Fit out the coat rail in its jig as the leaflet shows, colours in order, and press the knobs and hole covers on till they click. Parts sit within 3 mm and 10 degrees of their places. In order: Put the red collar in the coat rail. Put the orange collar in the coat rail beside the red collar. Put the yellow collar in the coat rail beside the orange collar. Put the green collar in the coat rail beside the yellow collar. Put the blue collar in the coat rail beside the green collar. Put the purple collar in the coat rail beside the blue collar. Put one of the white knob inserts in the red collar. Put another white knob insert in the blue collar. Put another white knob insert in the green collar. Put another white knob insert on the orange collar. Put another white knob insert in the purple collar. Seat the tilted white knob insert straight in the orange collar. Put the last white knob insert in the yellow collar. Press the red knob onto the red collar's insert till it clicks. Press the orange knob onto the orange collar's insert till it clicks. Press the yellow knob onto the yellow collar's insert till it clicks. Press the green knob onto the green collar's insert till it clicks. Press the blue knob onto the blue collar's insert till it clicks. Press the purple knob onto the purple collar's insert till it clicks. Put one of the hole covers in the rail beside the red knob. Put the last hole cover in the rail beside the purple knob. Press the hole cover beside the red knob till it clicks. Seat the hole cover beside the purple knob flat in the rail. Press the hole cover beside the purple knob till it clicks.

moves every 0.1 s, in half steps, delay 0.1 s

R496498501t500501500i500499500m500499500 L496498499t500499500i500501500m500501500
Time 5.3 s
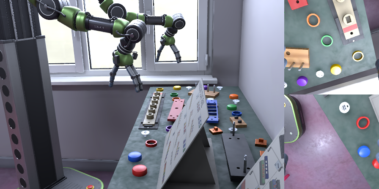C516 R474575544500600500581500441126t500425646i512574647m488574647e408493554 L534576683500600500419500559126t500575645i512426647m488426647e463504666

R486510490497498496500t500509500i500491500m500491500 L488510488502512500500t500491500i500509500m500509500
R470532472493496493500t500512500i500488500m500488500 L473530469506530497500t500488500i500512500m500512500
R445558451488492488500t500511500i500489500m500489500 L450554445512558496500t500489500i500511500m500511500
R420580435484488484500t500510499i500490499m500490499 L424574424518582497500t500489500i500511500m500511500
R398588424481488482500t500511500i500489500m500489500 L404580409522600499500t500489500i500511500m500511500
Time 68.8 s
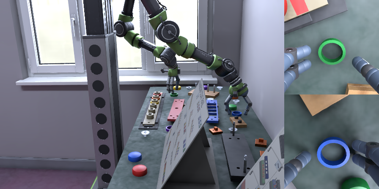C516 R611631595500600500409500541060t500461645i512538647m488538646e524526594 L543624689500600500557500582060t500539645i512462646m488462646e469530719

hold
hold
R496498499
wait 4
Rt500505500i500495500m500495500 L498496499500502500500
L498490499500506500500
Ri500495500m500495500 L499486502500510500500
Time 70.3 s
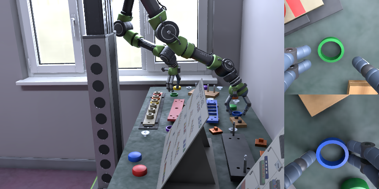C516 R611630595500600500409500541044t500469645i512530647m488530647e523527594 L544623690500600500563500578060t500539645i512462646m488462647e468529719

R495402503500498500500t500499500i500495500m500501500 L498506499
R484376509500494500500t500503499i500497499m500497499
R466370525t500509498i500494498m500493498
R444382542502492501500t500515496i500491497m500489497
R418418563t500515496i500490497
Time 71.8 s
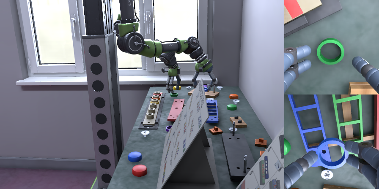C516 R574605624501600500405501533039t500471645i512527646m488528647e481537590 L544624690500600500564500577060t500539645i512462646m488462647e468530719

hold
hold
L498510499
L498520499
L498530499
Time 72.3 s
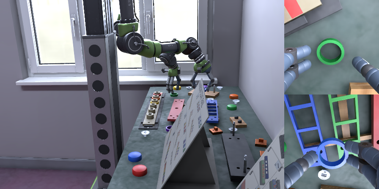C516 R573606625500600500405500532039t500471645i512527646m488528647e481537590 L544625690500600500564500577060t500539645i512462646m488462646e468530719

L498532499
L500526500
L500520500
hold
hold
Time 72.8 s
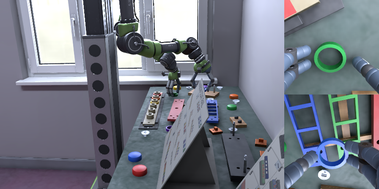C516 R573606625500600500405500532039t500471645i512527646m488528647e481537590 L544630690500600500564500577060t500539645i512462646m488462646e470531717

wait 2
Lt500496500i500504500m500504500
Lt500495500i500505500m500505500
Lt500495500
Lt500495500i500505500m500505500
Lt500495500i500505500m500505500
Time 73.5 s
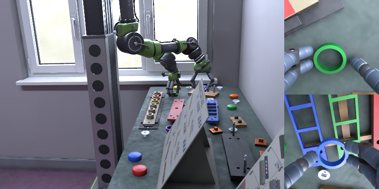C516 R573606625500600500405500532039t500471645i512527646m488528647e481537590 L544631690500600500564500577052t500535646i512466646m488466647e471531717

Lt500495500i500505500m500505500
Lt500495500i500505500m500505500
Lt500495500i500505500m500505500
Lt500500499i500505500m500501500
Lt500495498i500503499m500504499
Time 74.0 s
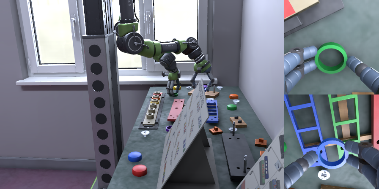C516 R573606625500600500405500532039t500471645i512527646m488528647e481537590 L544631690500600500564500577041t500530646i512471647m488471647e471531717

Lt500489497i500507498m500508498
Lt500484496i500509497m500511497
L498494499
L499472497501502498500i500511497m500511497
L499444497501504498500
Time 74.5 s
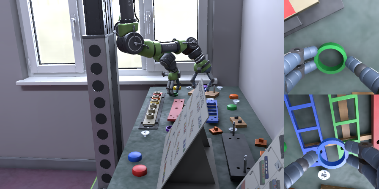C516 R573606625500600500405500532039t500471645i512527646m488528647e481537590 L544630690500600500564500577039t500528645i512472646m488472646e471531717

L498412493500510500500
L499388485500512500500
L501380465500516500500
L505386442500516500500
L507418416500516500500
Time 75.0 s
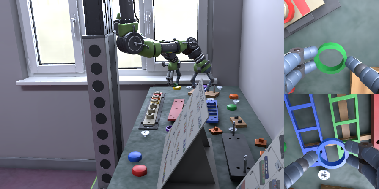C516 R573606625500600500405500532039t500471645i512527646m488528647e481537590 L544612687500600500569500573039t500528645i512472646m488472646e466528722

L507454397500516500500
L507486403499514502500
L505504422499510502500
L501510452499506502500
hold
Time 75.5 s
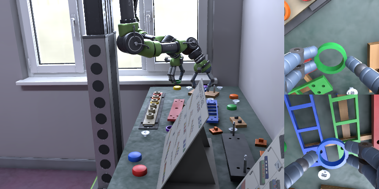C516 R573606625500600500405500532039t500471645i512527646m488528647e481537590 L545605670500600500575500566039t500528645i512472646m488472646e477531724

hold
hold
hold
hold
B496494500
B489484500
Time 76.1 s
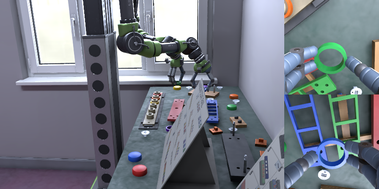C516 R573606625500600500405500532039t500471645i512527646m488528647e481537590 L545606668500600500576500565039t500528645i512472646m488472646e480532722

B482472500
B476462500
B470453500
B466448501
B465447501
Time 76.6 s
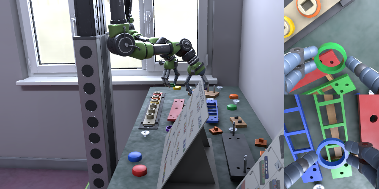C516 R560606611500600500405500532039t500471645i512527646m488528647e468537576 L533606655500600500576500565039t500528645i512472646m488472646e467532709

B467448500
B469451500
Rt500513497m500487497 B473458500
L502500501 B478467500
B485477500
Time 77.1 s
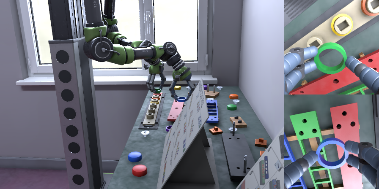C516 R539606588500600501405500532039t500471645i512527646m488528647e448537553 L511606631500600500576500565039t500528645i512472646m488472646e446532685

B492488500
hold
hold
hold
hold
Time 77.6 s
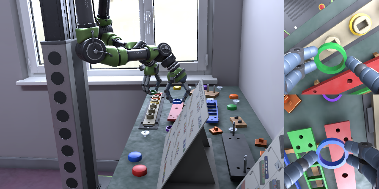C516 R534606583500600500405500532039t500471645i512527646m488528647e443537547 L507606626500600500576500565039t500528645i512472646m488472646e441532680

hold
hold
hold
hold
hold
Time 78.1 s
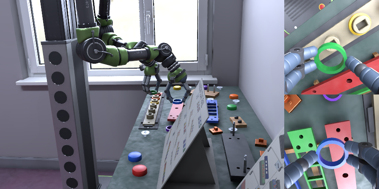C516 R534606583500600500405500532039t500471645i512527646m488528647e442537547 L507606625500600500576500565039t500528645i512472646m488472646e441532680

L501530503499500502500
L503560503497502503500
L504578501
L502574501
L500552500497500501500
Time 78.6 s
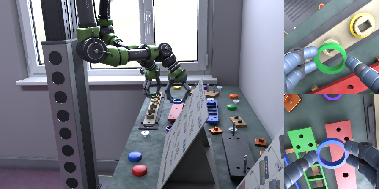C516 R534606583500600500405500532039t500471645i512527646m488528647e442537547 L507613626498600499576502565039t500528645i512472646m488472646e441532678

hold
hold
hold
hold
hold
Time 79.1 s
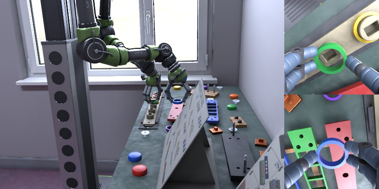C516 R534606583500600500405500532039t500471645i512527646m488528647e442537547 L508619626498600498576503565039t500528645i512472646m488472646e442533676

L496502499
L497504497
L495508496
L497508497
L499510497
L498512499
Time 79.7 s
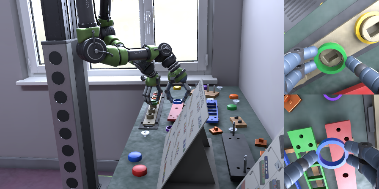C516 R534606583500600500405500532039t500471645i512527646m488528647e442537547 L507621626498600498576503565039t500528645i512472646m488472646e443533676

L498512499
L498512499
L498512499
L498512499
L498512499
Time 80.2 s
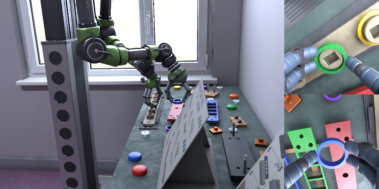C516 R534606583500600500405500532039t500471645i512527646m488528647e442537547 L507623625498600498576503565039t500528645i512472646m488472646e443533676

L498512499
L498512499
L497512501
L497510501
hold
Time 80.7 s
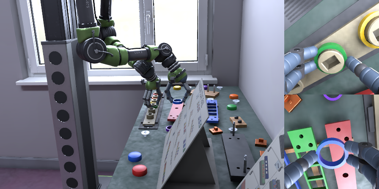C516 R534606583500600500405500532039t500471645i512527646m488528647e442537547 L507626626498600498576503565039t500528645i512472646m488472646e444534675

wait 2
Lt500490498i500508498m500509498
Lt500497499i500503499m500503499
Lt500501500i500499500m500499500
Lt500502500i500498500m500498500
Lt500503500i500497500m500497500
Lt500504500i500496500m500496500
Lt500510500i500491500m500491500
Lt500511500i500493500m500493500
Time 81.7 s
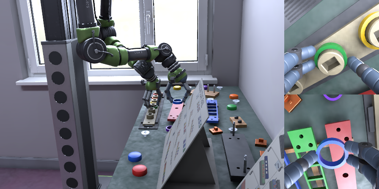C516 R534606583500600500405500532039t500471645i512527646m488528647e442537547 L507626626498600498576503565046t500532645i512468646m488468646e444534675

Ri500490498m500487496 Lt500511500
Lt500507501
hold
hold
L500502500
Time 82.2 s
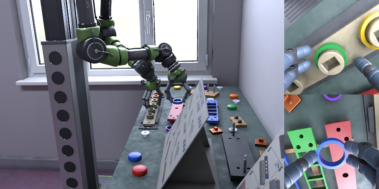C516 R534606583500600500405500532039t500471645i512526646m488528646e442537547 L507626626498600498576503565064t500543645i512462646m488462646e444534675

Lt500500501
L500498500t500499500
L500476500
L502448501500502500500t500499500
L515410505500506500500t500498500
L531388515500510500500t500498500
L564390528501514498500
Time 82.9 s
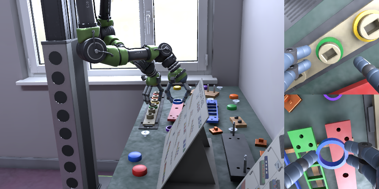C516 R534606583500600500405500532039t500471645i512526646m488528646e442537547 L509618626498600498577503564062t500541646i512462646m488462646e442533676

R495498503 L593410542503516499500
R478490516500502500500 L621440556503516499500t500499500
R454482535500504500500 L636464561503516499500
R425480559499506502500 L643482565501516496500
R403486581501508503500 L645492566501518496500
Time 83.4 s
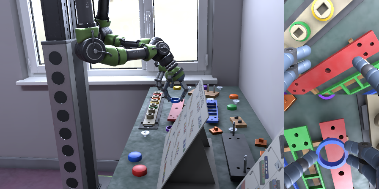C516 R530604586500600500406500533039t500471645i512526646m488528646e441537547 L528603635497600498583503555060t500540646i512462646m488462646e440534668

R386500593501508503500 L646496568501518496500
R384518594501510503500 L646500566503518497500
R396548583501510503500 L643502565503516497500
R416576567501510504500 L636506561503516497500
R445586545 L614512551501512496500
